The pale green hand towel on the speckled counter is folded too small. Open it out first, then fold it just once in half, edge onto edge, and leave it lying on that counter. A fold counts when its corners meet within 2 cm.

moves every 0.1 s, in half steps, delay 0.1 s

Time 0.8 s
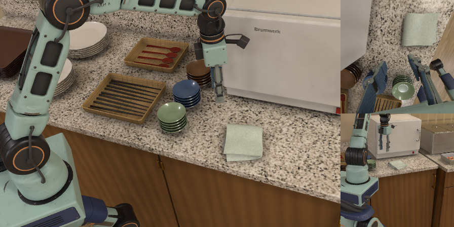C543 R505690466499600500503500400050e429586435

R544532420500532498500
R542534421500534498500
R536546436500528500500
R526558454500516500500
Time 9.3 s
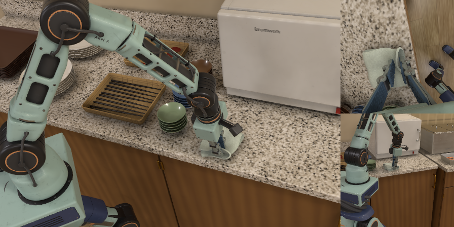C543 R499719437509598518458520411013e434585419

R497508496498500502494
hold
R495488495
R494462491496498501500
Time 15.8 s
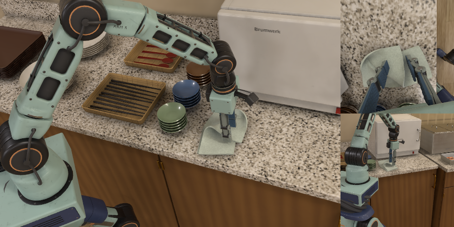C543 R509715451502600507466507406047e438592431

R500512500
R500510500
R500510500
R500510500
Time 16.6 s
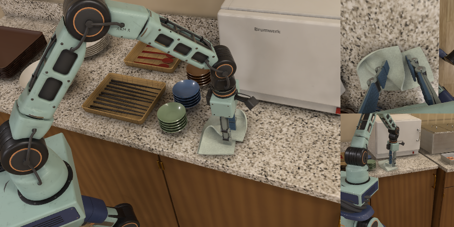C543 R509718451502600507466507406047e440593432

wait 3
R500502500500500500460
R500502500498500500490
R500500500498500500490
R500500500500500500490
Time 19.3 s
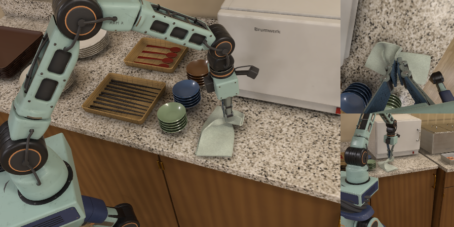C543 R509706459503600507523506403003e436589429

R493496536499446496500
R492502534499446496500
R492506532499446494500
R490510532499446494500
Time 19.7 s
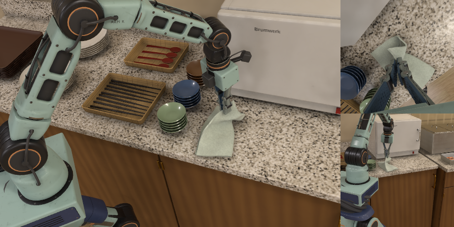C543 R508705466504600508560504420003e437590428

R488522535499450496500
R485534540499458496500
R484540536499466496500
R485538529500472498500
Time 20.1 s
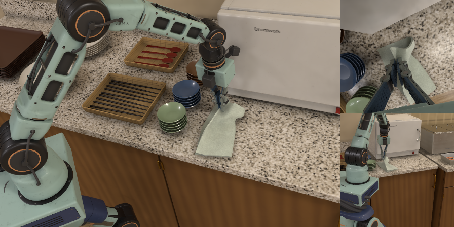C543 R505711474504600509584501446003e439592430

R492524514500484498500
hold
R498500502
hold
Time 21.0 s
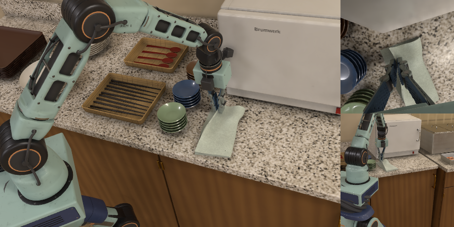C543 R503715477504600509589500455008e440594432

hold
hold
hold
R498498500
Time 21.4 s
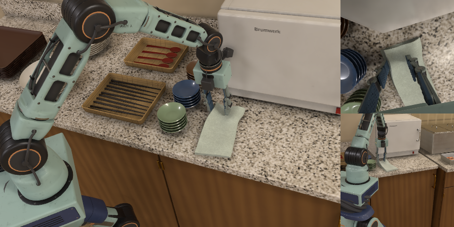C543 R503715477504600509590500455047e441594431

R493492503
R488480502
R485458499
R480450481498500502500
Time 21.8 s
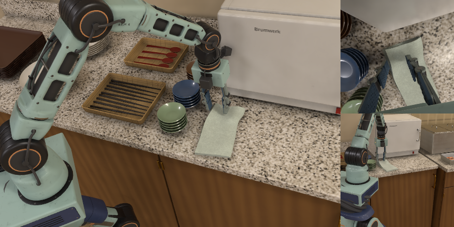C543 R502713478504600509589500455046e439592431

R471466446493496503500
R466488421489492506500
R468502417489490506500
R473514434491492504500
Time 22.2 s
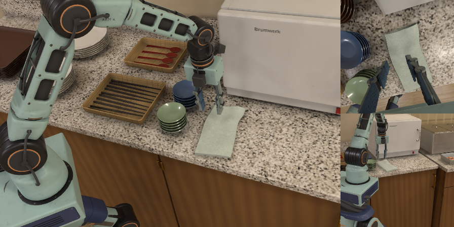C543 R496706467502600504591500458046e433586426

R485530462494496503500
R495536485
R499522496
R500504498
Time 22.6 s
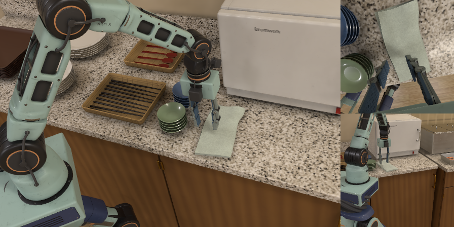C543 R492711458500600501592500462046e433585424

hold
hold
R500502502
R496504503
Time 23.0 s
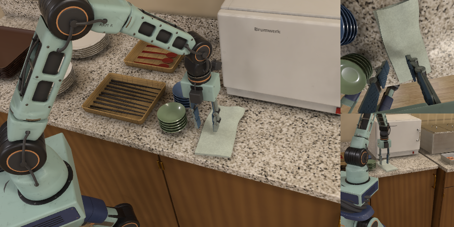C543 R492712458500600500592500462046e433585424

R494508501498502500500
R492510502
R492510502
R494510501
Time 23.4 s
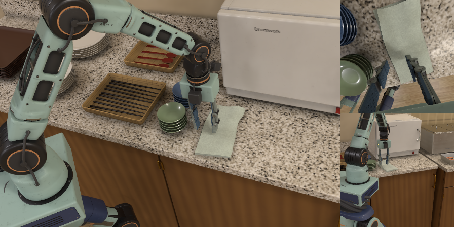C543 R491713458500600500592500461046e433586425

R494508503
R494508503
R494510501
R498512500
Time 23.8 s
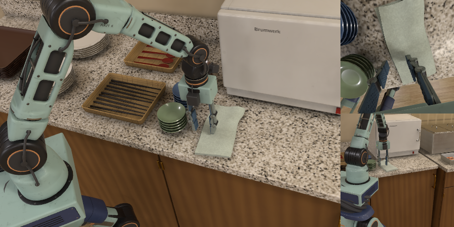C543 R490715459500600500592500461046e433586426

R500512500
R502510500
R500510500
R500512500
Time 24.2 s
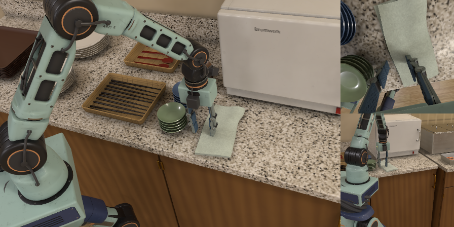C543 R490718459500600500592500461046e434587426

R500512500
R500500500
hold
hold
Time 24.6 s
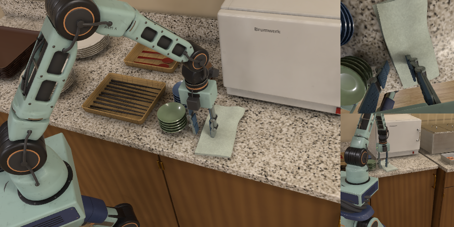C543 R490719458500600500592500461046e435587426

hold
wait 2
R500500500500500500460
R500500500502500500460
R500502500502498500460
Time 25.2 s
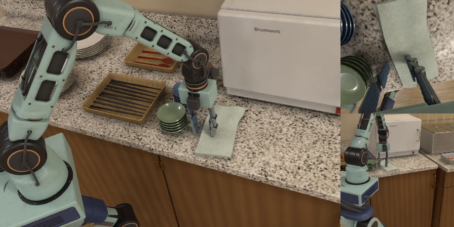C543 R490718459500600500592500461041e435587426

R498502500500498500464
hold
hold
hold
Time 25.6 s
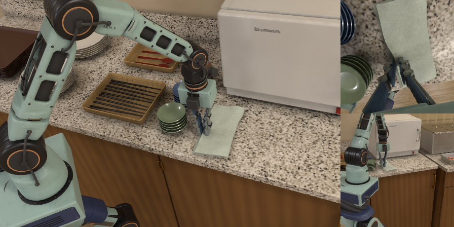C543 R490718459500600500592500462011e435587426

hold
hold
R500496500
R500490500
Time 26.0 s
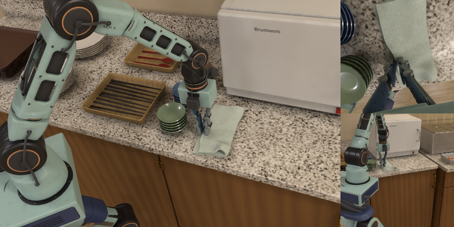C543 R490718458500600500592500462010e434587426

R502488500500502500500
R502486500
hold
hold
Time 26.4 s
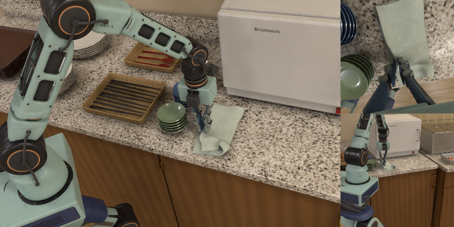C543 R490715458500600500592500461009e433586425

R500500500
hold
R502496498
R509478496500500502500
R517456495
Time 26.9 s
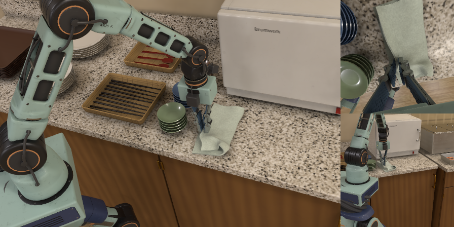C543 R490715458500600500592500461009e433586425

R529444490
R536446487
R546452483
R551462482
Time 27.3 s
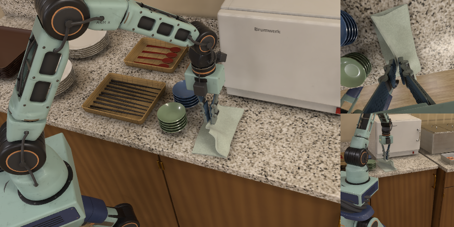C543 R497703456499600500592501461009e432584422

R559474480
R563482480
R565494477
R566504475
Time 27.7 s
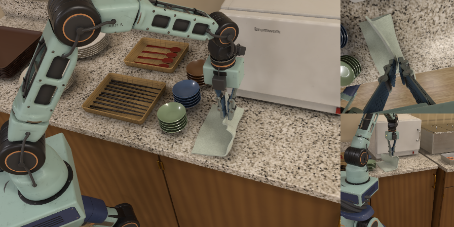C543 R510697451499600500592501461009e437588421

R565514477
R563520478
R559530480
R552540484
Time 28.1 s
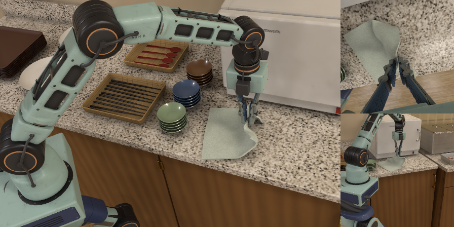C543 R524701446498600500592501461009e446596420

R542552486
R531556490
R521552494
R513538495
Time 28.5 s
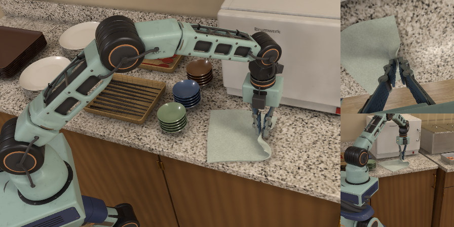C543 R532712444499600500592501461009e455606420

R507522497
R502506500
hold
hold
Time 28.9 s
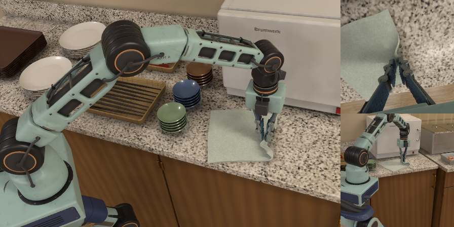C543 R534716443499600500592501461009e457610420

hold
R500500500500498500540
R500500500500498500540
R500500500500500500540
R500500500500500500540
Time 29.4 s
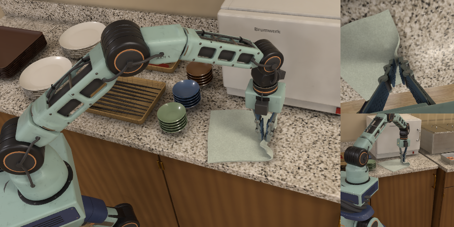C543 R534716443499600500592501461009e457609420

R500500500500500500540
R500500500500500498540
R500500500500500498540
R500500500500500500540
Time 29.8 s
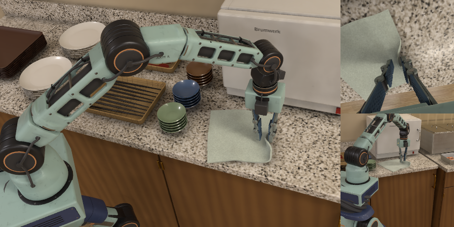C543 R534716443500600500592500461028e457609420

R500500500500500502540
R500500500500500500531
hold
hold
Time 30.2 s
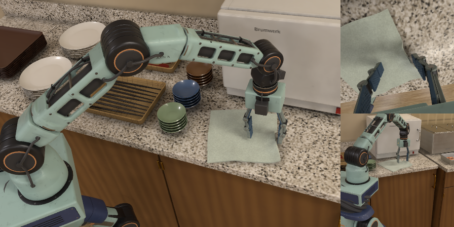C543 R534716443500600500592500461079e457609420

R504500499
R510498498
R514496497
R516494499500496500500
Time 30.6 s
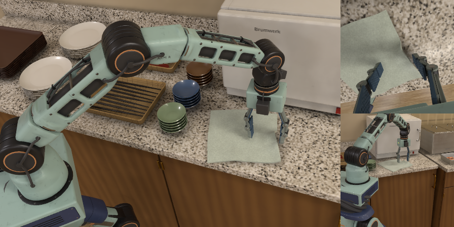C543 R535716443500600500592500461079e457610420

R513494506500484500500
R507492515500466498500
R501492518500462498500
R500496510498478500500
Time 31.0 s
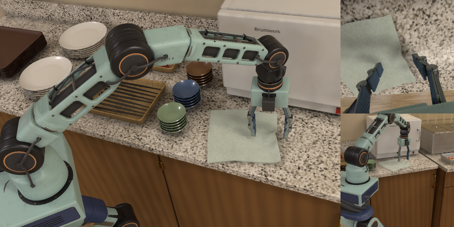C543 R537714445500600500597500478079e459612420

hold
hold
hold
R506490519510500498460
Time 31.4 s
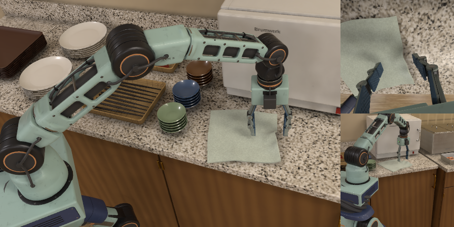C543 R537714446500600499599500483079e459612421

R510484539518500497460
R513488544524500495460
R511498547527500495460
R511506545527500495460
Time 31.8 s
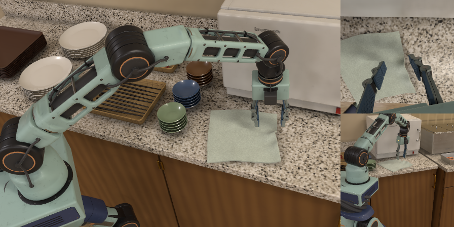C543 R539712454503599513599500483055e459612418

R510510541526502495471
R510518531516500497500
R507524525506500499500
R503518516
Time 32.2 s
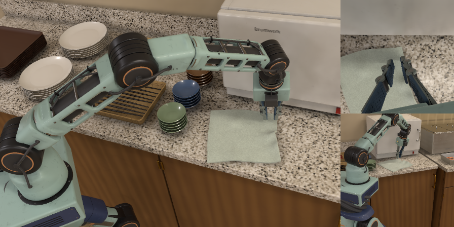C543 R542715462505596528599500483019e461614414

hold
hold
hold
R500504500
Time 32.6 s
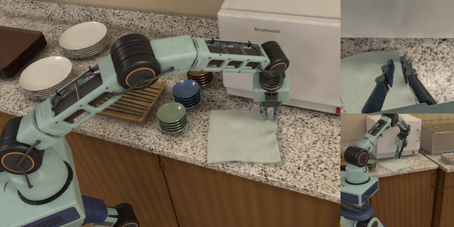C543 R542716463505596527598500483019e462616415

R500510500
R500512500
R500512498
R500512498
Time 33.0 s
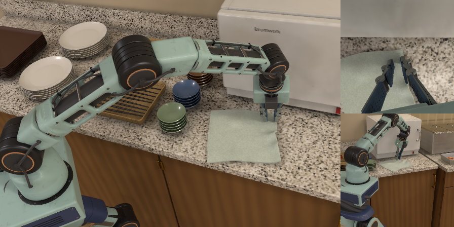C543 R542718463505596528598499483019e462616415

R500512500
hold
hold
R502502510
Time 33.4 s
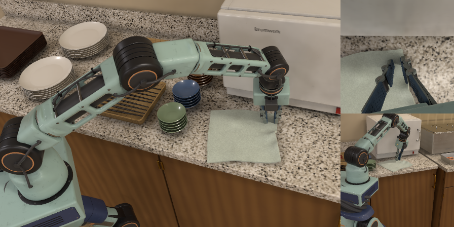C543 R542720463505596527598499483019e462617415

R504502522498500502500
R503502526
R503502524
R503500514
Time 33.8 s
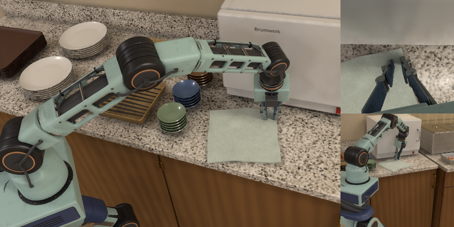C543 R542720467504596527598500483019e463619418

hold
hold
hold
R499480494
R497462484496498501500
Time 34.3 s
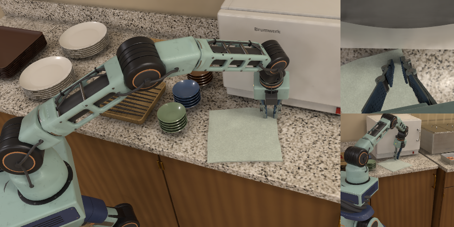C543 R542720468504596527598500483019e463620419

R494466469486496503500
R491482453474494503500
R489492443472496503500
R487498441474496505500
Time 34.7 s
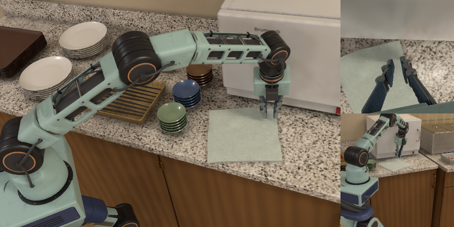C543 R541714461503599517599500485019e461616420

R487506445480496504500
R490508457484496503500
R495504474
R499500494
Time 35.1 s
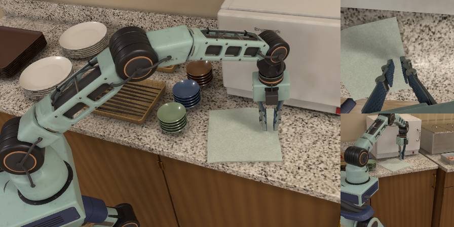C543 R539714450500600502599500488019e460615422

hold
hold
R500502500500500498540
R498504502498502498540
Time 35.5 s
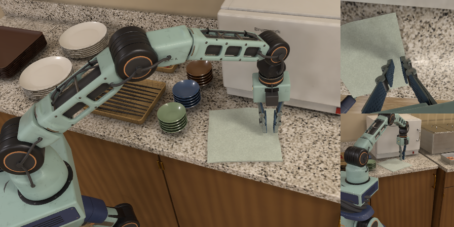C543 R539714449500600501599500488019e460615422

R496506503498502500540
R496510503500500500540
R496512501500500500534
R498510500
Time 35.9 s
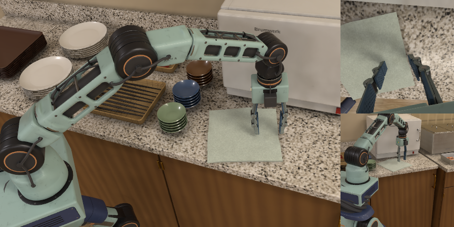C543 R538716449500600500599500488066e460614422

R500510500
R500510500
R500510500
R500510500
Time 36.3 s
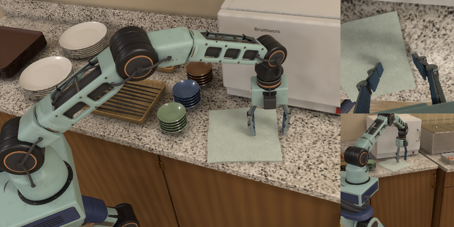C543 R538718450500600500599500488078e460615423

R500510500
R500512500
R500512500
R500510500
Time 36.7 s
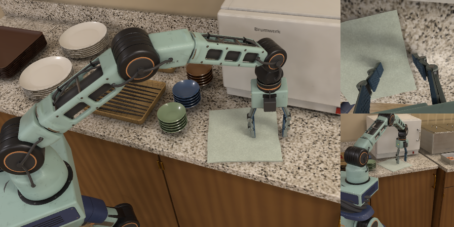C543 R538720450500600500599500488078e461616423

R500510500
R500500500
hold
hold
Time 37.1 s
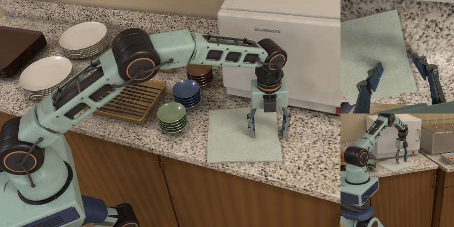C543 R538720450500600500599500488079e461617423

hold
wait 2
R500504500500500498460
R500504500500500498460
R502504500500498500460
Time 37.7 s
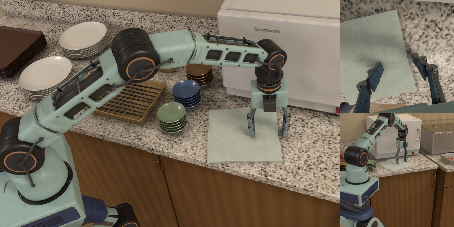C543 R538721450500600500599500488077e461616423

R504506499500500500460
R502508500500500500490
R502508500500500498490
R502508498500500498490
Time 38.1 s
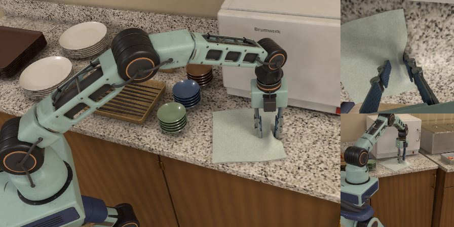C543 R538720450500600500599500488039e461617423

R500506498500500498490
R502508500500500500490
R502508500500500500490
R500508500500500500490
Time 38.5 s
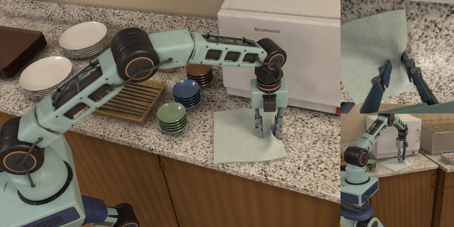C543 R538720450500600500599500488036e461616422

R502508500500500498490
R502506500500500498490
R500508500500500500490
R502506500500500500492
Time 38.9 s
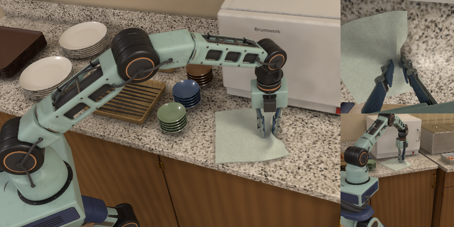C543 R538720450500600500599500488017e461616422

R500504498498500500494
R500506500498500500494
R500504500
hold
